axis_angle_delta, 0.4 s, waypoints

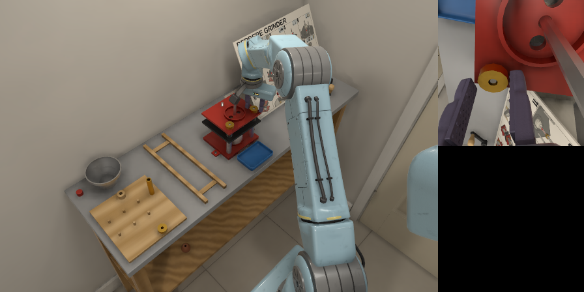R 575 -334 953, 0 0 -100, 92 39 0, 35. Base. Camera 19 331 1705, 49 -46 -74, -69 -73 0

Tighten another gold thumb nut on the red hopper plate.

position: -1.0 0.8 0.0; rotation: 0.00 0.00 1.00 51.2
base: 0.0 0.0 0.0
